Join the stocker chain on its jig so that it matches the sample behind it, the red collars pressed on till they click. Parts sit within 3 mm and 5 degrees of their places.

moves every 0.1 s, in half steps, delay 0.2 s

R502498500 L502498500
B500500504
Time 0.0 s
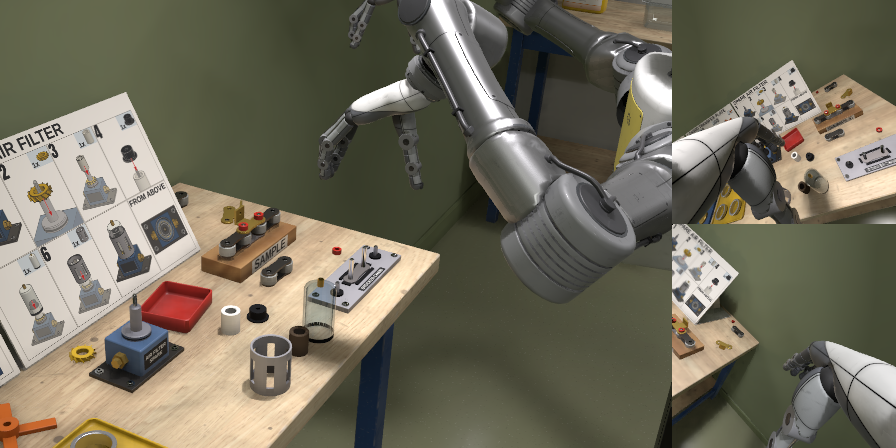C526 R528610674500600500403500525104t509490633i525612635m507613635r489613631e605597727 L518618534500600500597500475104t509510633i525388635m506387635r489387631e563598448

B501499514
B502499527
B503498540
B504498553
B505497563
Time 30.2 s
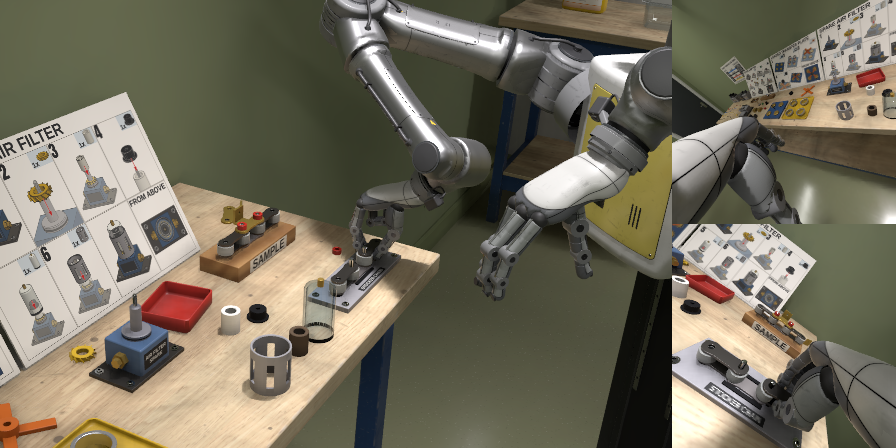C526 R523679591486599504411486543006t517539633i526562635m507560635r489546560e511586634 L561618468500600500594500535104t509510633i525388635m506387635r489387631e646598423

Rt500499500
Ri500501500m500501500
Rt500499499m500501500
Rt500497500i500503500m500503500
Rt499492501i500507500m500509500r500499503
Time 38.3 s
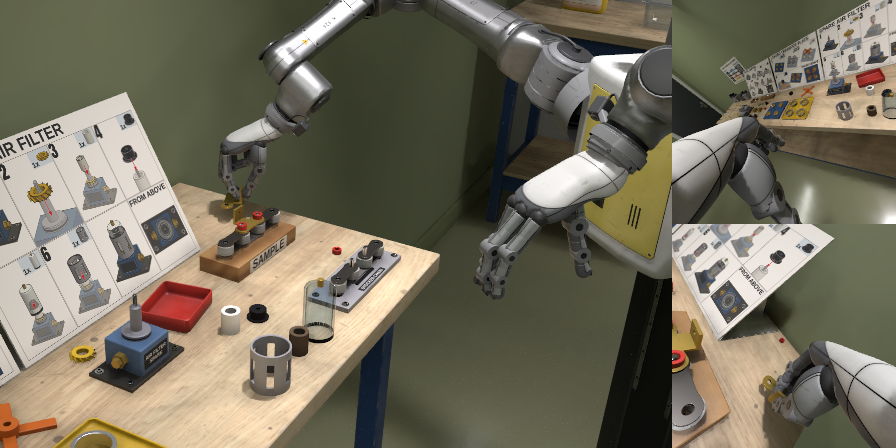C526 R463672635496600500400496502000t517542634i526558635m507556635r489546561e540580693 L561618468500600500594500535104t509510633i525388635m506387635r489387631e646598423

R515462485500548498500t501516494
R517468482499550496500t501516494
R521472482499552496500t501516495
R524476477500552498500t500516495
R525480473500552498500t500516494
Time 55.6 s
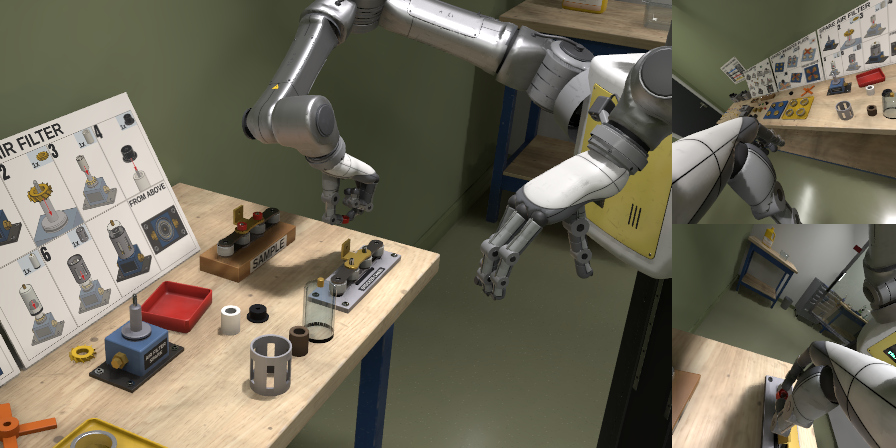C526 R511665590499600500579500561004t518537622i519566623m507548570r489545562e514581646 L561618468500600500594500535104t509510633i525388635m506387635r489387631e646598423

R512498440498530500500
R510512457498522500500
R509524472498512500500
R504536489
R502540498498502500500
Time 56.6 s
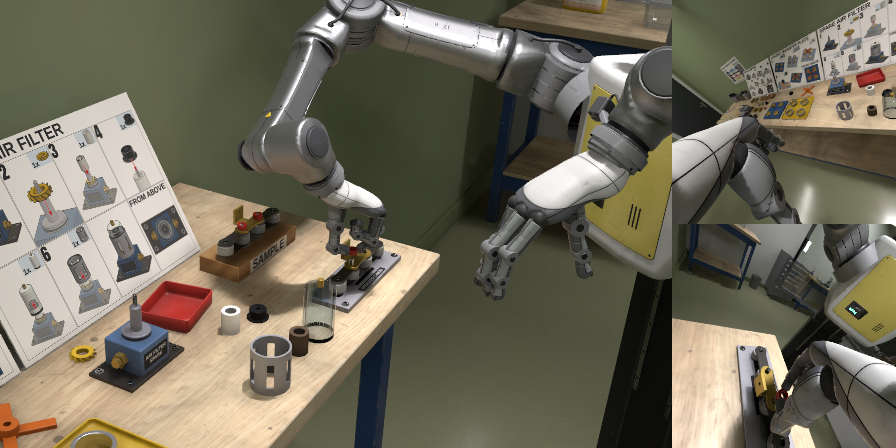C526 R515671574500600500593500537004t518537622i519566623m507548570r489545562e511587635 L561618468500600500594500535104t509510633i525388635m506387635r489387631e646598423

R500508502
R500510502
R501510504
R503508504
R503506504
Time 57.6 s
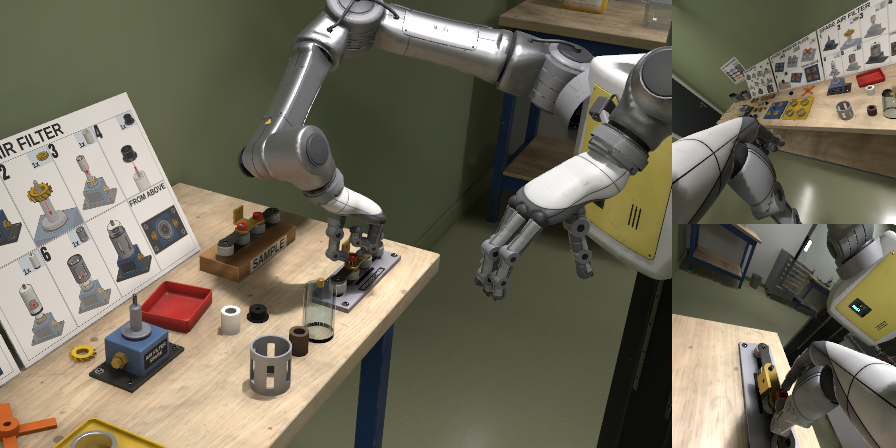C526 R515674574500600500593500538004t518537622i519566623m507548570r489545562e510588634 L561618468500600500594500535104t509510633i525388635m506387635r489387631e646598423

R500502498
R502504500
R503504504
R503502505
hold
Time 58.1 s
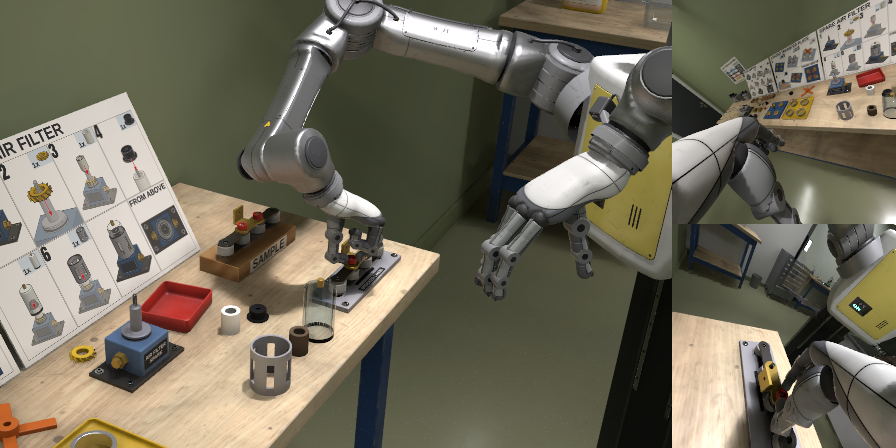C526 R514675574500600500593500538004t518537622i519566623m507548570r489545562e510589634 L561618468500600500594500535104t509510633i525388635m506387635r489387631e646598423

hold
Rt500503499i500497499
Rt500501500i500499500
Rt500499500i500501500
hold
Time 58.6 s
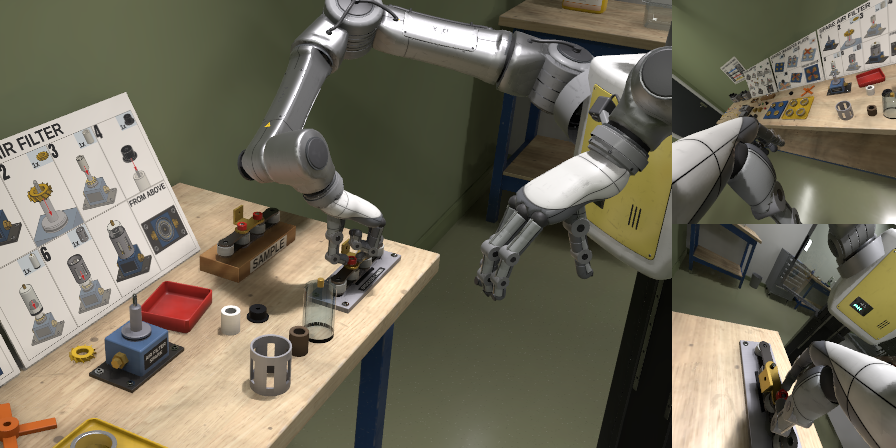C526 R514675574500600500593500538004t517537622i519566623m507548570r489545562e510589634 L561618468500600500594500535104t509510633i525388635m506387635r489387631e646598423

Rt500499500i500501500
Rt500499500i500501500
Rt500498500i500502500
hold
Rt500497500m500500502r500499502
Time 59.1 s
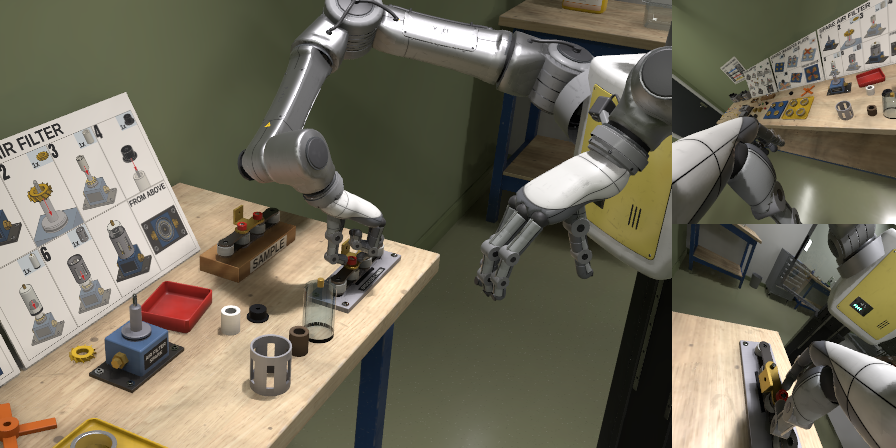C526 R514675574500600500593500538007t517535622i519568623m507548570r489545562e510589634 L561618468500600500594500535104t509510633i525388635m506387635r489387631e646598423

Rm500499506r500499505
Rm500500507r500499506
R502490502i499500500m500500506r501499506
R502484502m500500504r501499504
R504484501m500500502
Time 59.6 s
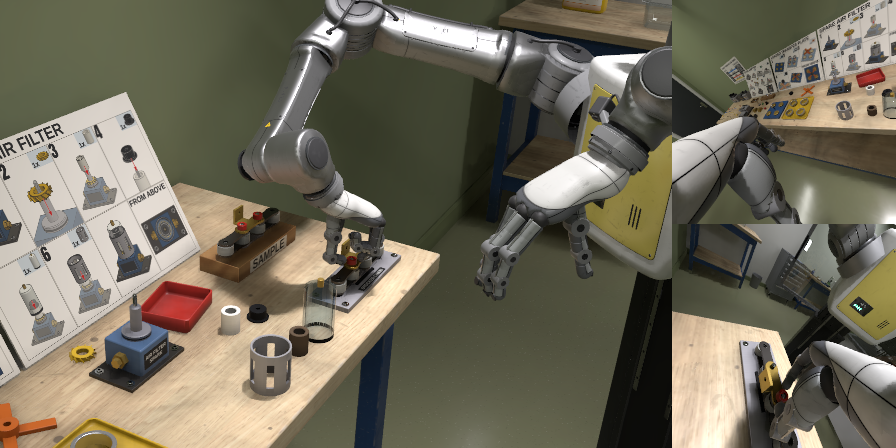C526 R515675574500600500593500538010t517532622i518570623m507547577r489544568e510589634 L561618468500600500594500535104t509510633i525388635m506387635r489387631e646598423

R504488501m500500502r500500502
hold
hold
Rt500502500i500499500
Rt501505500i501495500
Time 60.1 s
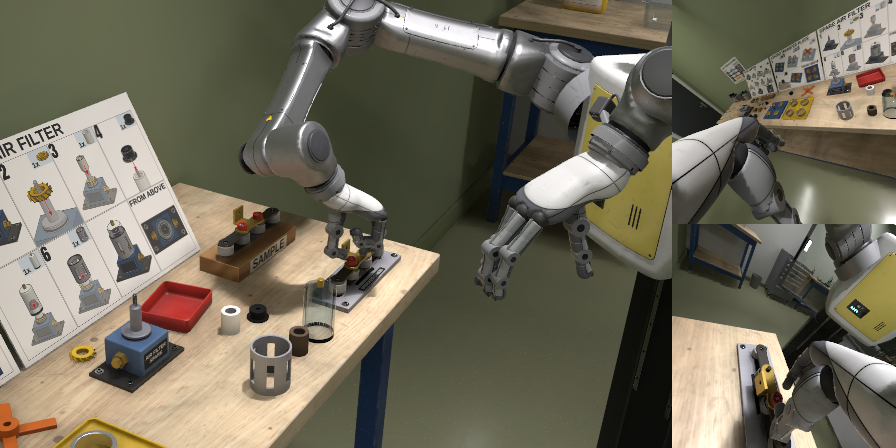C526 R515672573500600500593500538010t517532622i518570623m507547580r489544571e511588634 L561618468500600500594500535104t509510633i525388635m506387635r489387631e646598423

Rt501505500
Rt501505500i501495500
Rt501504500i500495500
Rt500502499i500498499
Rt501506498i501495498m500500498r500500498
Rt500501500i500499500m500500501r500500499
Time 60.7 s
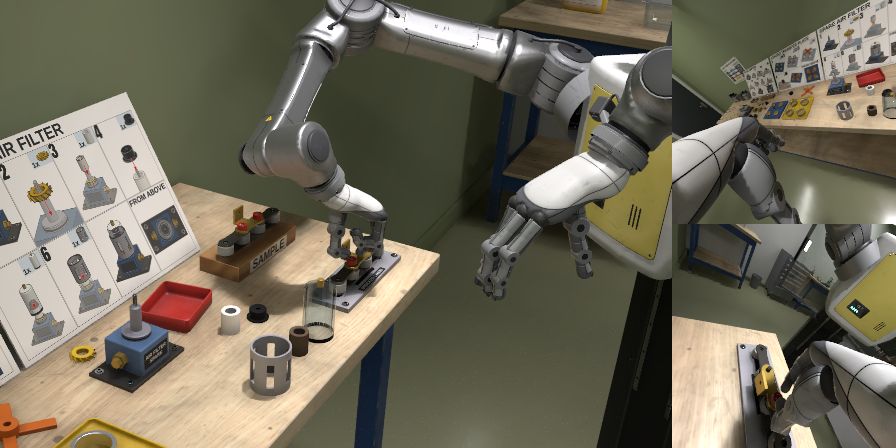C526 R515673573500600500593500538000t518539622i519563624m507547580r489544572e511588634 L561618468500600500594500535104t509510633i525388635m506387635r489387631e646598423

Rt500504499i500496499m500500499
Rt500506498i501493497m500500497r500500497
Rt500500501i500500501m500500501r500500501
R501502504t499497502
R501506504m500500502
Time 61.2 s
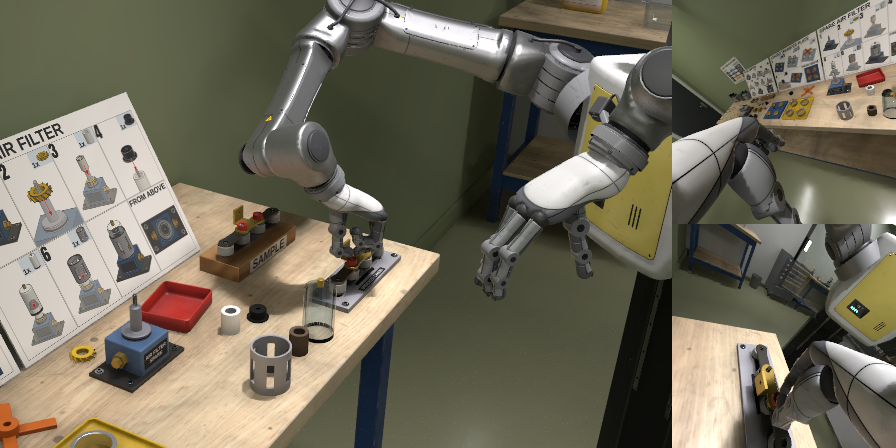C526 R515673573500600500593500538000t519544621i520558622m507547577r489544569e511588634 L561618468500600500594500535104t509510633i525388635m506387635r489387631e646598423

R501508504m500501501
R501508504t500499500
R501508504
R500510502t500499500
R500510502i499501501
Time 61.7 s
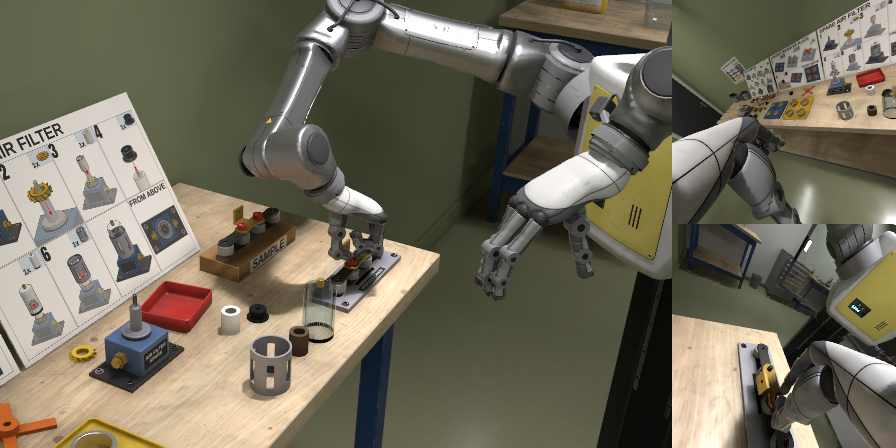C526 R515674574500600500593500537000t518541622i519560623m507547580r489544571e510588634 L561618468500600500594500535104t509510633i525388635m506387635r489387631e646598423

hold
hold
R501502504t500503499i500498500m500500499r500500499
R501496504t500505499i500497499m500500497r500500497
R500494502t500502499i500500499m500500498r500500498
R500494502t499494501i499507501m499500500r500500501
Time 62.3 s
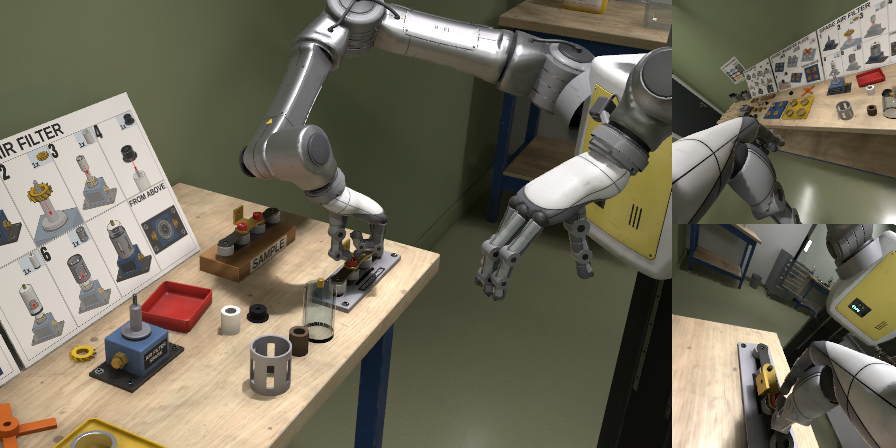C526 R515674574500600500593500538000t518542621i519559622m507547579r489544570e510589634 L561618468500600500594500535104t509510633i525388635m506387635r489387631e646598423

Rt498489501i498511502m500500502
R501500504m500500502
R499506504
R499510504
R500508502t500499500
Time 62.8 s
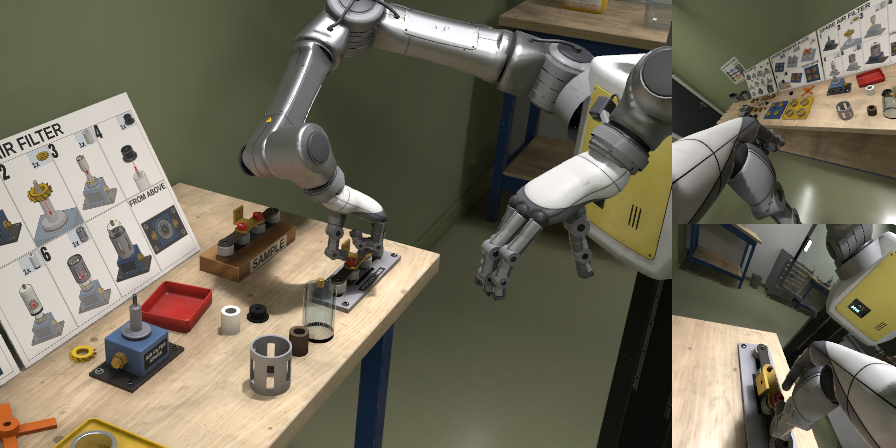C526 R515674574500600500593500538009t517533622i518569624m507547580r489544571e510589635 L561618468500600500594500535104t509510633i525388635m506387635r489387631e646598423

R502506500
R502504502
hold
hold
R500498502t500501500i500498500
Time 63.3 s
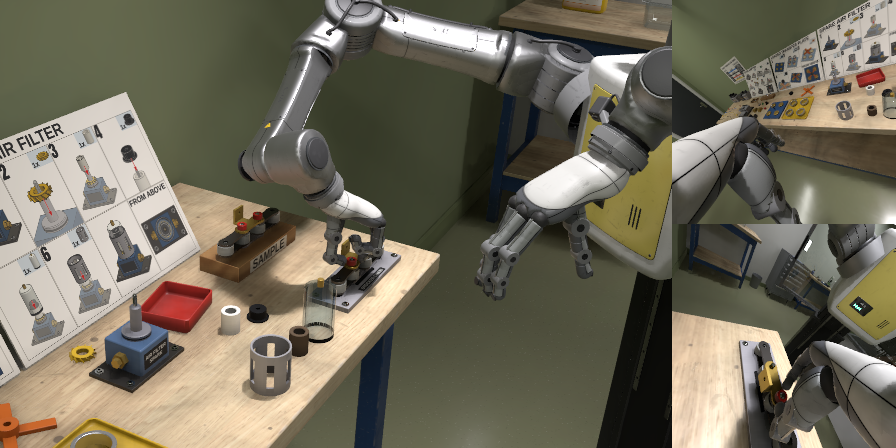C526 R515676574500600500593500538010t517532622i518569624m507547580r489544571e510590634 L561618468500600500594500535104t509510633i525388635m506387635r489387631e646598423

Rt501505500i501495500
hold
Rt501505500i501495500
Rt500501500i500500499
Rt500502499i500496498m500500499
Rt500503499i500495498m500500497r500500497
hold
Rt500503499m500500497r500500497
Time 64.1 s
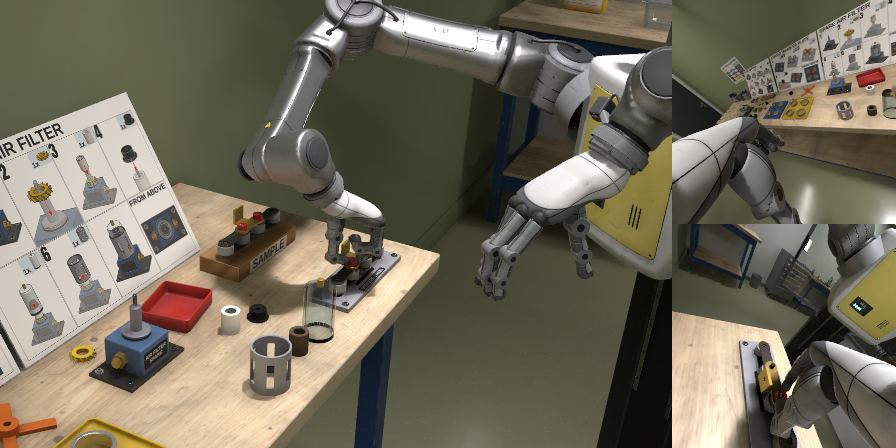C526 R515675574500600500593500538005t517536622i519566624m507547580r489544571e510590634 L561618468500600500594500535104t509510633i525388635m506387635r489387631e646598423

R501498504m500500497r500500497
R501496504m500500497r500500497
R500494502m500500497r500501497
hold
R502494502t500504499m500500498r500501498
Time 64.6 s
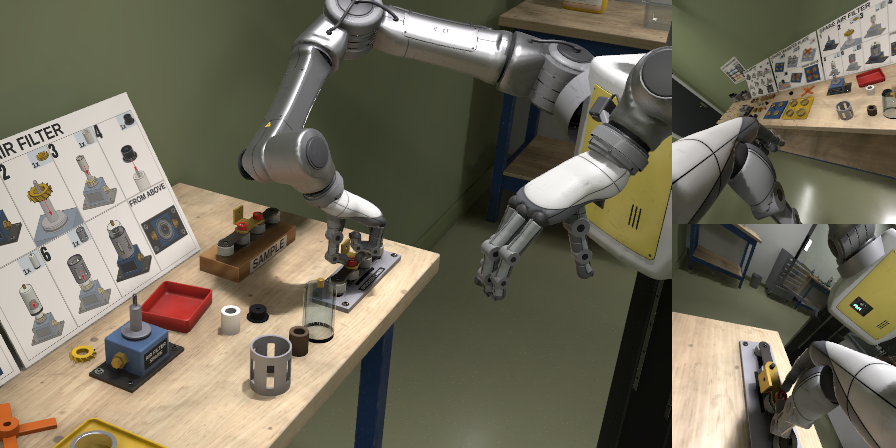C526 R515675574500600500593500538004t517536622i518565624m507547574r489544566e510589634 L561618468500600500594500535104t509510633i525388635m506387635r489387631e646598423

R502496502t500504499
R500498502t500503499i501496498
Rt500503499
R500496502t500502499
R499472504t500501500i500499500e504482501
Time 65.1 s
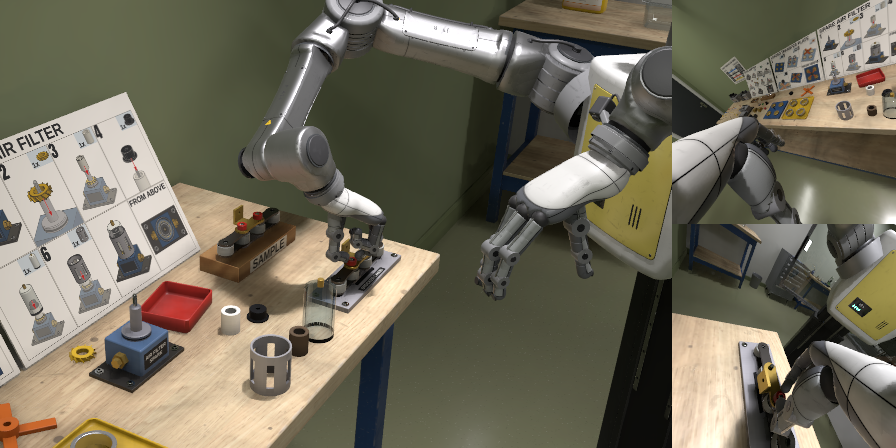C526 R515674574500600500593500538002t518538622i519564624m507547572r489545563e510589634 L561618468500600500594500535104t509510633i525388635m506387635r489387631e646598423

R495446507498502500500t500499500i500501500e508468509
R479426517500512500500t499497501i499504501m500500502r500500502
R457426527500526502500t499493501i499507501r500499505
R442446536501542506500t499493500i499507500m500500506r500499506
R437468541502552508500m500500506r500499505
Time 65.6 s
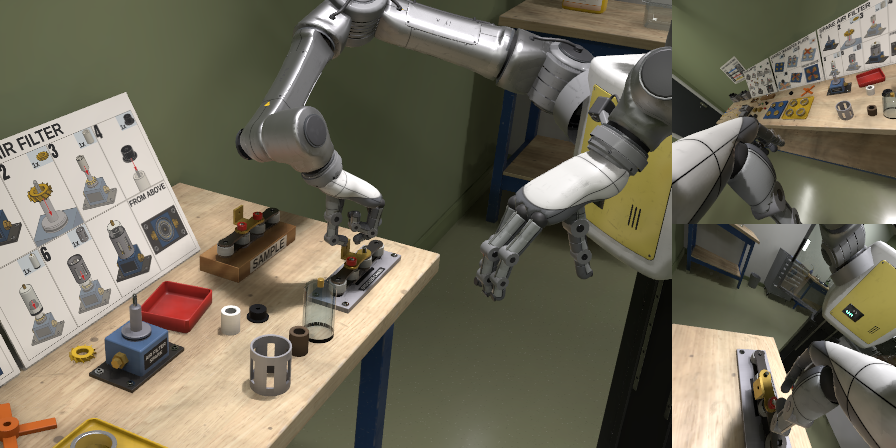C526 R511663575499600500595501532004t517537622i519565624m507547573r489545564e513582640 L561618468500600500594500535104t509510633i525388635m506387635r489387631e646598423

R439484543502558508500
R441488542500558510500t500499500r500500502
R446492544500558510500
R448496545498558511500m499500501e514496548
R448500545498558511500
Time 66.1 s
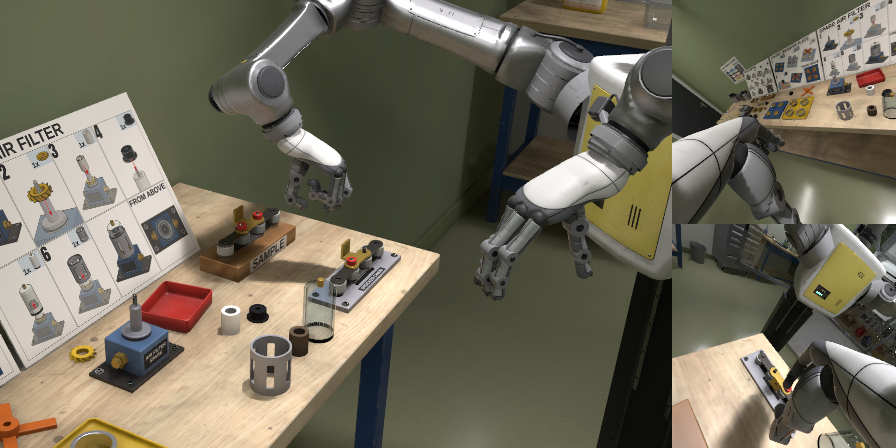C526 R497657585494600503599507490013t516530622i518571623m507547579r489544570e515580651 L561618468500600500594500535104t509510633i525388635m506387635r489387631e646598423

R448500547496558513500
R449500549496558513500
R449498549495558513500
R447498550493558514500
R449498549493558514500
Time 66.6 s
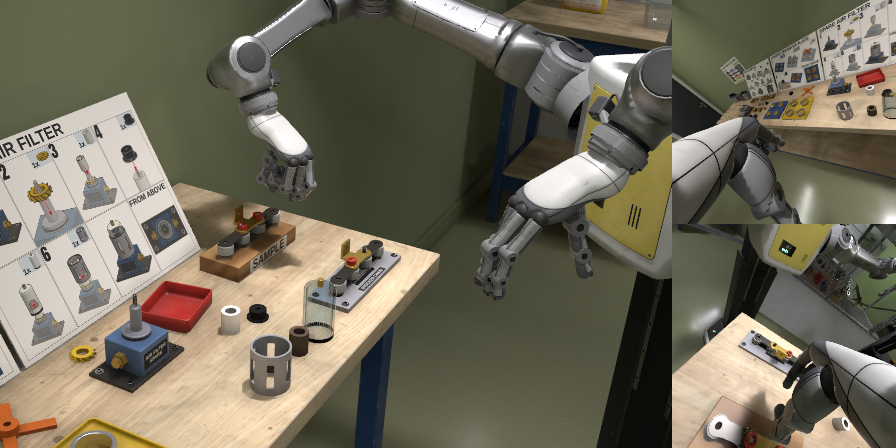C526 R482656597487599507579515441013t516530622i518572623m506547580r489544571e521579666 L561618468500600500594500535104t509510633i525388635m506387635r489387631e646598423

R449498549493558514500
R450498547493556516500
R451496549491556516500
R449494549489556516500e528494535
R446494548489556516500
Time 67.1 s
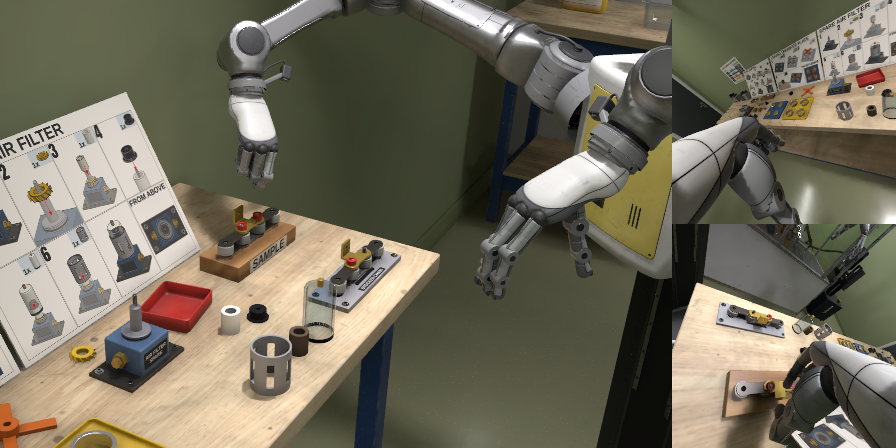C526 R468656610480597510536517409013t516530622i518572623m506547580r489544571e528580679 L561618468500600500594500535104t509510633i525388635m506387635r489387631e646598423

R444496544489556516500
R441500540489556516500
R438502535487554517500
R427504533489550516500
R417506531491540514500
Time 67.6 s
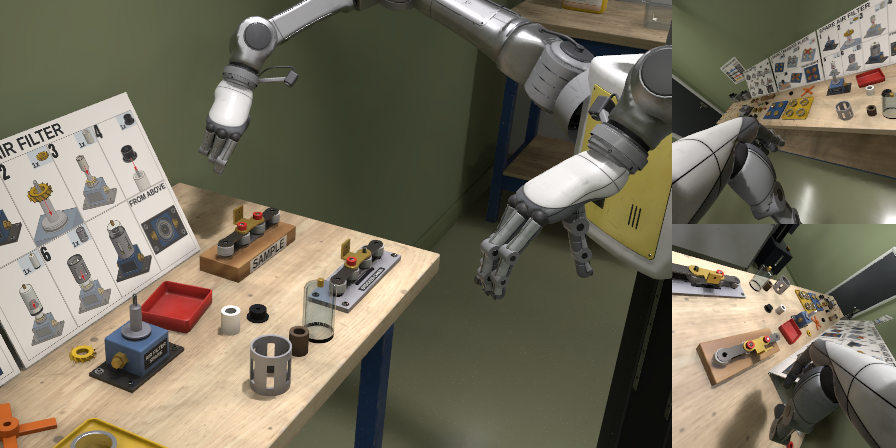C526 R453656622473595514485510402013t516530622i518572623m506547580r489544571e535579687 L561618468500600500594500535104t509510633i525388635m506387635r489387631e646598423

R405516523494524511500
R396530513497510507500
R400548500
R412562489
R435576482
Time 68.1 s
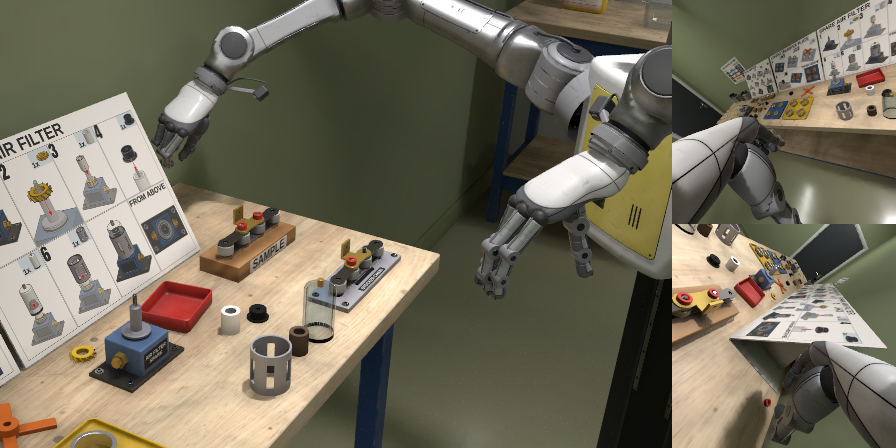C526 R430659630469594515455500410013t516530622i518572623m506547580r489544571e528585681 L561618468500600500594500535104t509510633i525388635m506387635r489387631e646598423

R458584482
R481574487
R495554495
R502528498
hold
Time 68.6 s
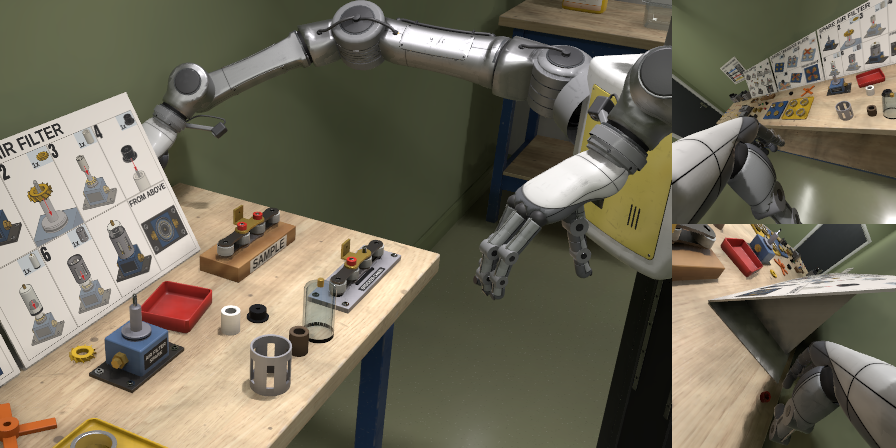C526 R414678627469594515455500411013t516530622i518572623m506547580r489544571e517605668 L561618468500600500594500535104t509510633i525388635m506387635r489387631e646598423

hold
hold
R504498499
hold
R502500500
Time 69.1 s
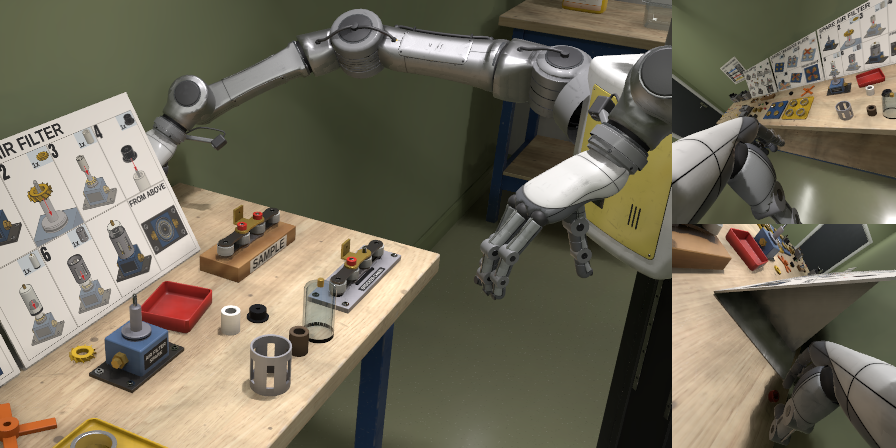C526 R414682627468594516456500410013t516530622i518572623m506547580r489544571e517608668 L561618468500600500594500535104t509510633i525388635m506387635r489387631e646598423

R500504500
R500508498
R500512498
R500514500
R500512502
R502510500
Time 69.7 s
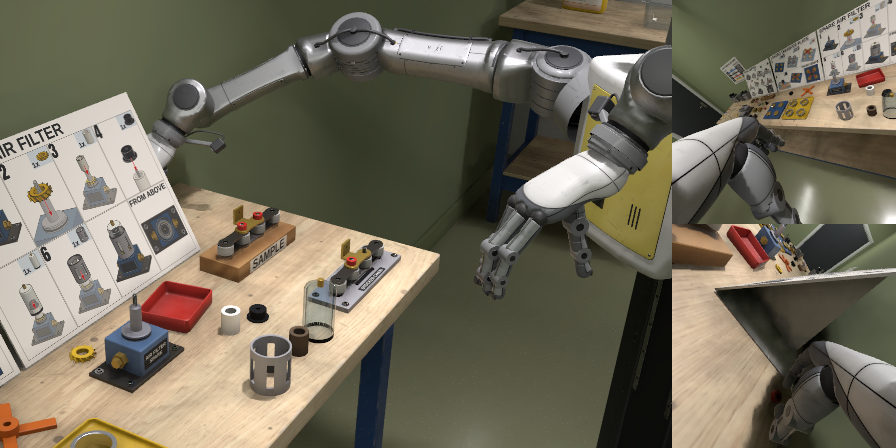C526 R413684627468594516456500410013t516530622i518572623m506547580r489544571e516610667 L561618468500600500594500535104t509510633i525388635m506387635r489387631e646598423

R504506499
R504504499
hold
Ri500501501
Rt500501500i500500501
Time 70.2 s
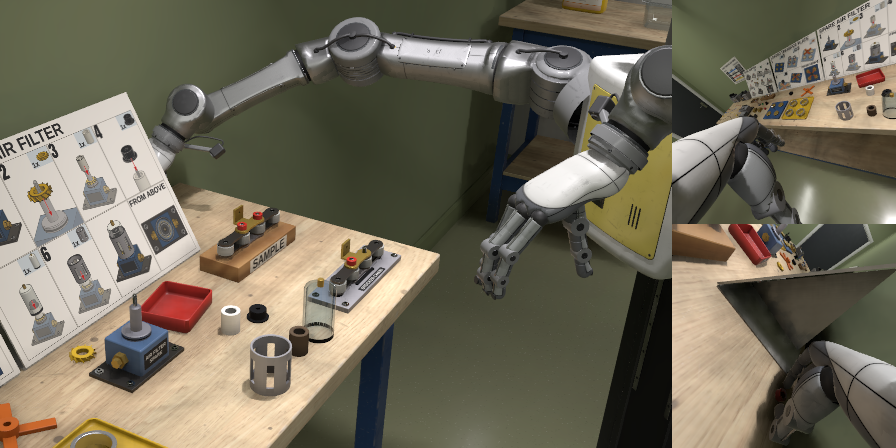C526 R413686627468593515456499410013t516530622i518571623m506547580r489544571e516612667 L561618468500600500594500535104t509510633i525388635m506387635r489387631e646598423

Rt500504500i500496501
hold
Rt501504500
R504504501t501504500i501495500
R504500501t501504500i501495500
R504496501t501504500i501495500
R502490502t500499500i500499500
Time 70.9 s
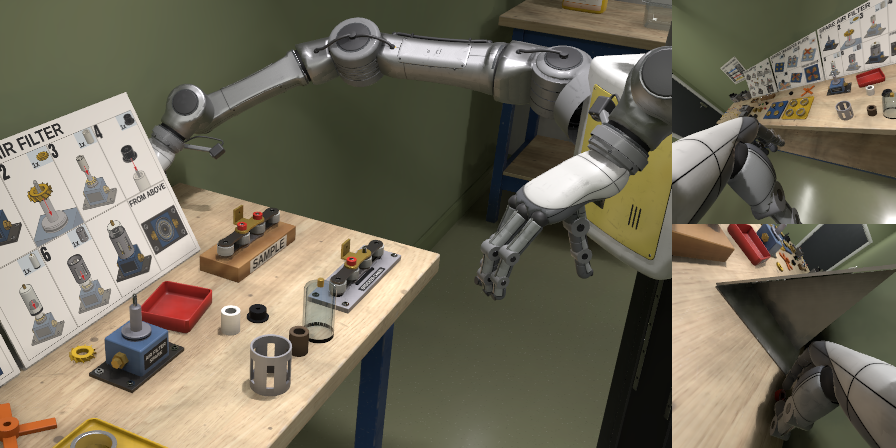C526 R413686626468593515456499410007t517535622i518569624m506547580r489544571e516612667 L561618468500600500594500535104t509510633i525388635m506387635r489387631e646598423

R502484502t500502499i500497498m500500499r500500499
R504478501t500504498i500495497m501500496r500500497
R504478501
Rt500505499m500500497r500500497
Rt500505499m500500497r500500497
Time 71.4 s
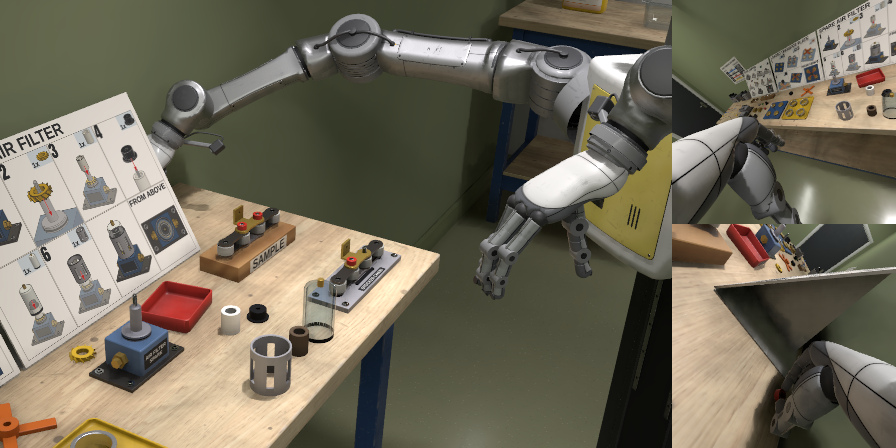C526 R413684627468594515456500410004t517536622i518566623m507547578r489544570e516610667 L561618468500600500594500535104t509510633i525388635m506387635r489387631e646598423

Rm500500497r500500497
Rt500504499m500500497r500500497
Rt500502500i500498500m500500497r500501497
Rt500502500i500498500m500500497
R504494499t500500501i500501502m500500508r500499507
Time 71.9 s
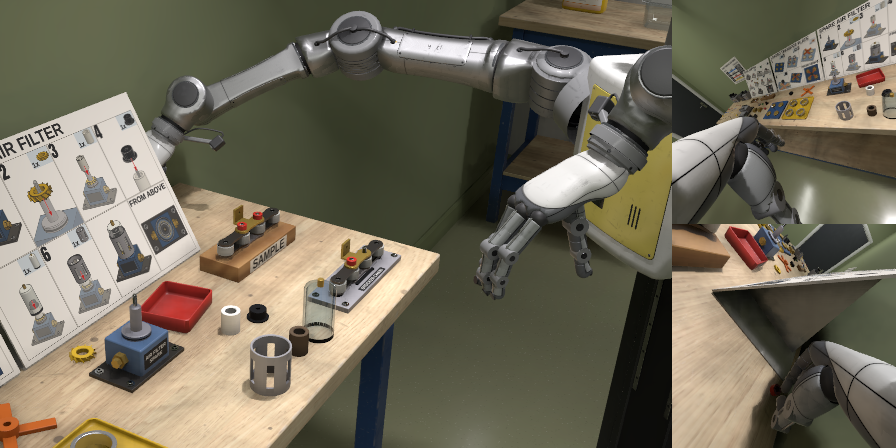C526 R413682627468594516456500410000t518541621i519562622m507547573r489544565e516609667 L561618468500600500594500535104t509510633i525388635m506387635r489387631e646598423

Rt500502501i500498502
Rt500502501
R504498499t500504501i500496501
Ri500495500
Rt500502500i500497499
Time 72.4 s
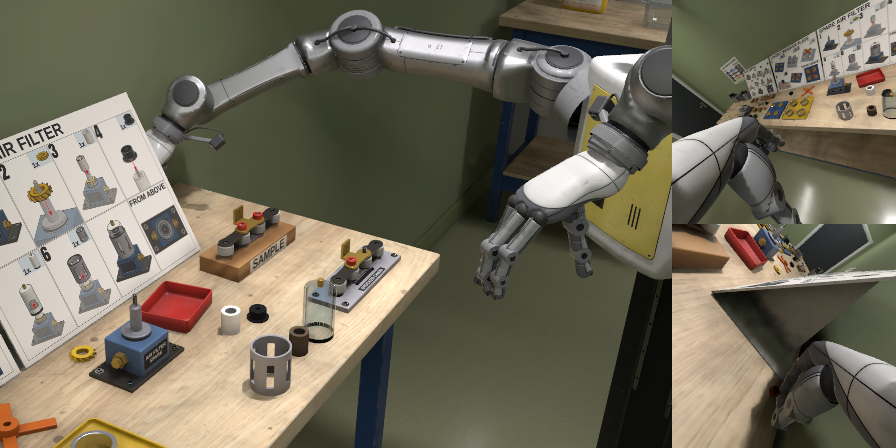C526 R413682627468594516456500410000t518543622i519561624m507547580r489543571e516608667 L561618468500600500594500535104t509510633i525388635m506387635r489387631e646598423

R502498500500500498500t500500499i500499498
R501496496499500496500t499494499i500506499
R498496492496500493500t498487500i499511500
R498496490496500493500t498486500i499512500
R500498492497500495500i499508500
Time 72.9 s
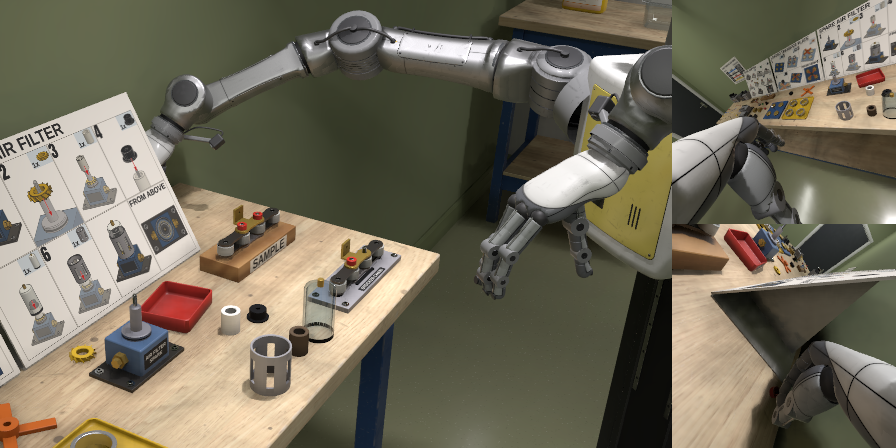C526 R413682626469594515456500410000t518543622i519559623m507547580r489543571e516609666 L561618468500600500594500535104t509510633i525388635m506387635r489387631e646598423

R501498496i499504500
hold
hold
hold
R502502500498502500500
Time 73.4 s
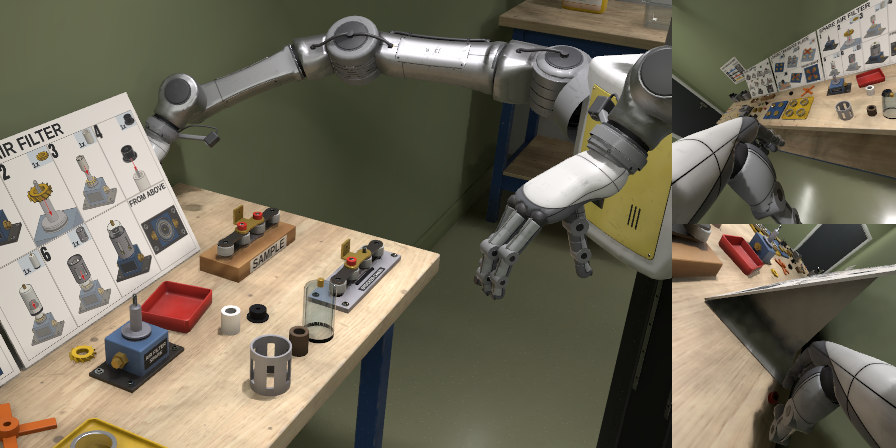C526 R412682624473595513456500410014t516530622i518572624m507547580r489543571e515610663 L561618468500600500594500535104t509510633i525388635m506387635r489387631e646598423

R500506498494502501500
R500510498
R502512500496500503500
R504514501
R504512501
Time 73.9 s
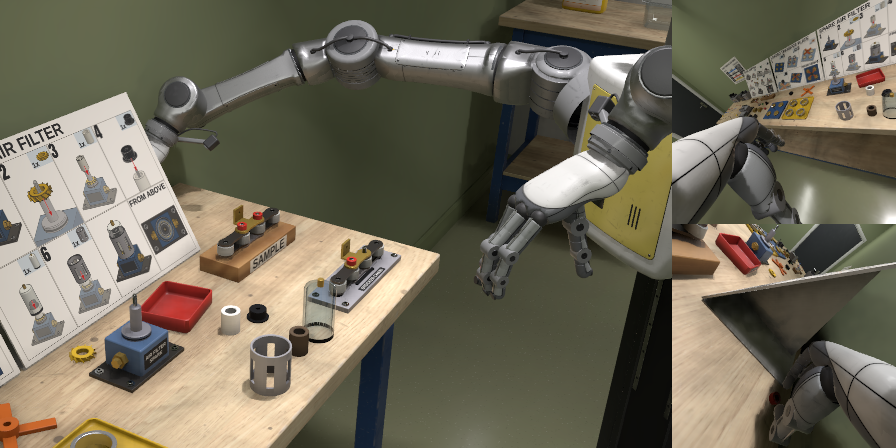C526 R412683624473596511455497411014t516530622i518572624m507547580r489543571e515612663 L561618468500600500594500535104t509510633i525388635m506387635r489387631e646598423

R504508499
R504504501
R502500502
hold
hold
Rt500501500i500498500
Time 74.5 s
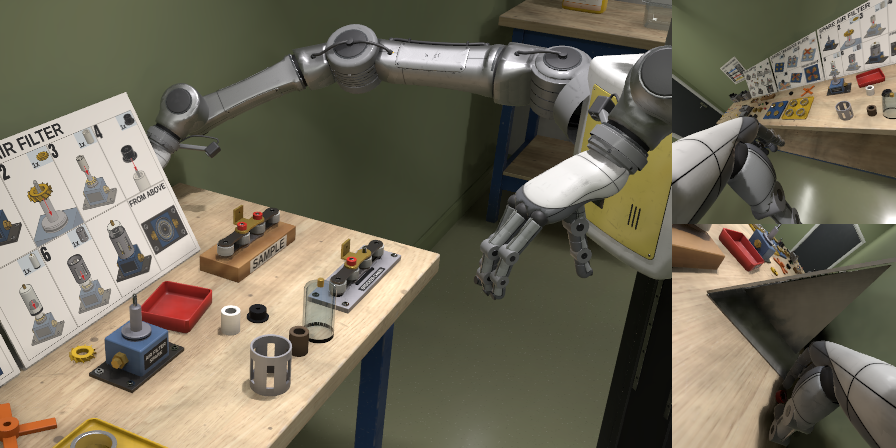C526 R412686624472596510455496411014t516530622i518572624m507547580r489543571e515614664 L561618468500600500594500535104t509510633i525388635m506387635r489387631e646598423

Rt501505500i501495500
hold
Ri501495500
Rt500501500i500498500
R504500501t500504499i500495498m500500498r500501498
Rt501506499i501494498m500500496r500500497
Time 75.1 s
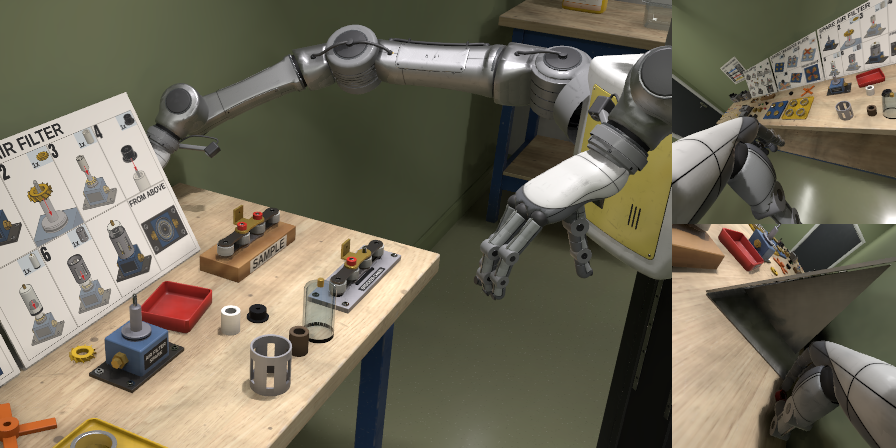C526 R412686624472596510455496411006t517534622i519567624m507547580r489543571e515615664 L561618468500600500594500535104t509510633i525388635m506387635r489387631e646598423

Rt500505499r500500497
Rt500504499i501496499m500500497r500500497
Rt500505499m500500497r500500497
R504494499t500505499m500500497r500500497
R504490499t500505499i500495499m500500497r500500497
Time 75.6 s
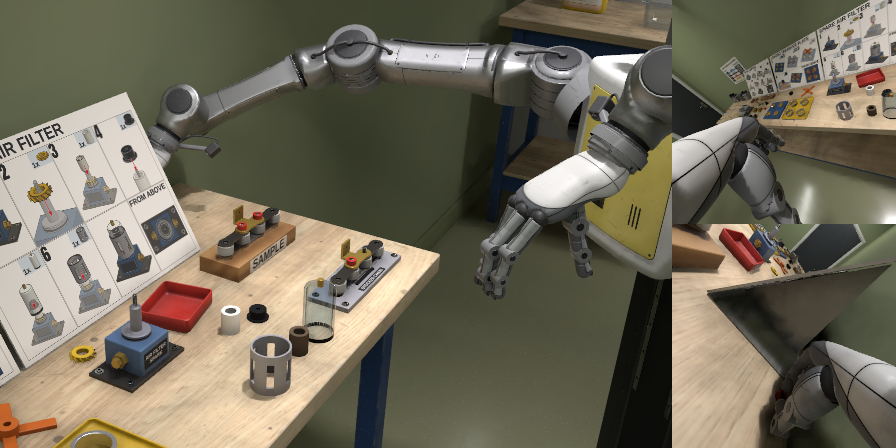C526 R412686624472596510455496411004t517536622i519565623m507547576r489544567e515614664 L561618468500600500594500535104t509510633i525388635m506387635r489387631e646598423

R504484499t500504499i500496499m500500497r500501497
R504478499t500502499i500497499m500500497
R504474501m500501499r500502499
R506474501m500500501r500501501
R504482501i500498499r500500502
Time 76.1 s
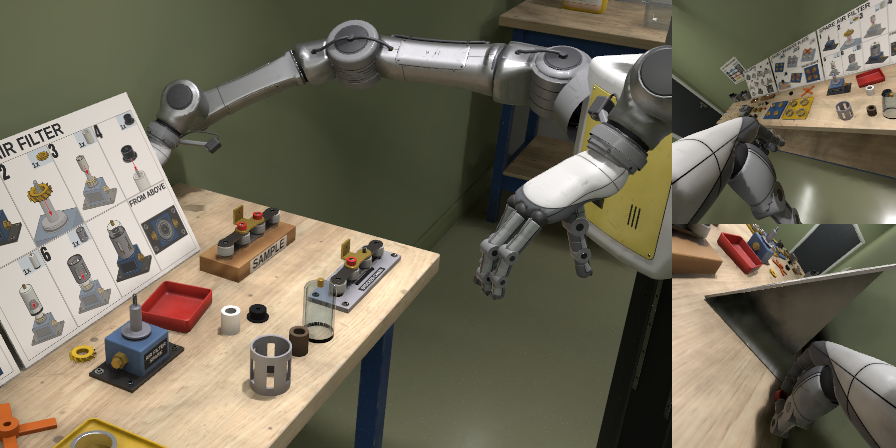C526 R412682624472595510455496411004t517536622i518565624m507547571r489545563e515611665 L561618468500600500594500535104t509510633i525388635m506387635r489387631e646598423

hold
hold
hold
R509468502
R518438507m500500501
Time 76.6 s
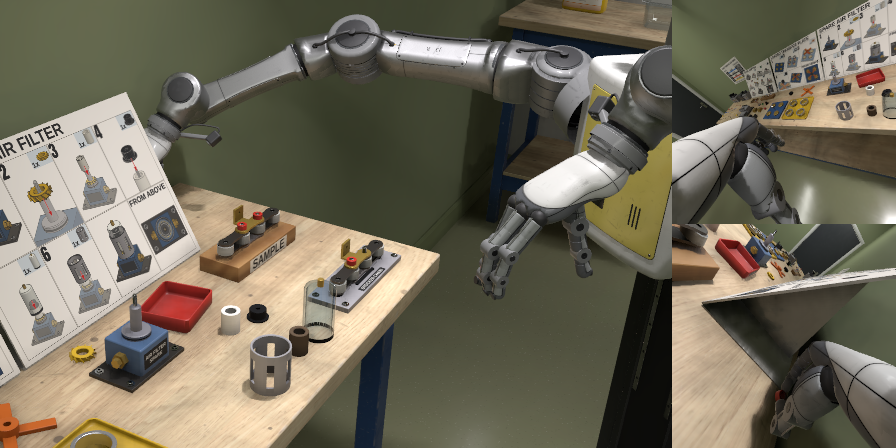C526 R413681624472596510455496411004t517536622i518565624m507547572r489545565e515610665 L561618468500600500594500535104t509510633i525388635m506387635r489387631e646598423

R540420518
R565422528i500497499
R587430525t500503499i501496498
R601442514500498498500t500504499m500501499r500500499e556422564
R607460497499494496500t500505499i501495498m500501498r500501498
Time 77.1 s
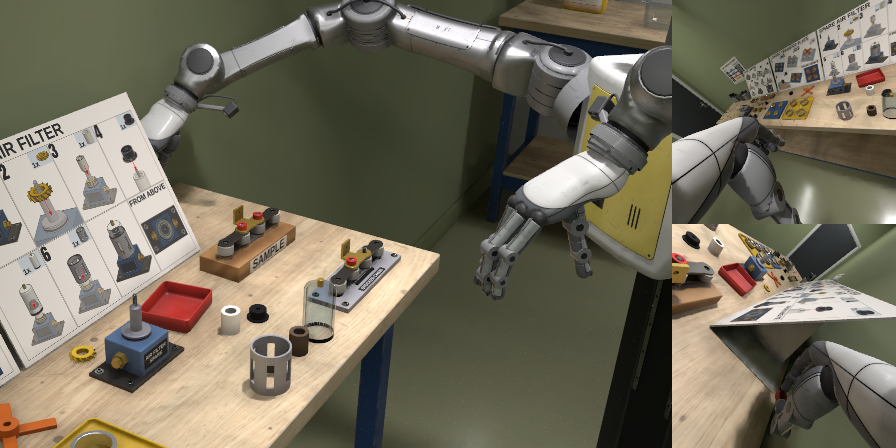C526 R425663628471595510455496411004t517536622i518565624m507547573r489545565e524593679 L561618468500600500594500535104t509510633i525388635m506387635r489387631e646598423

R608476480501490496500m500500497r500501497
R603490465501480494500m500500497
R596494452501468494500t501506498i501495498m500501497r500501498
R585494446501462494500
R579496445501460494500t500505499
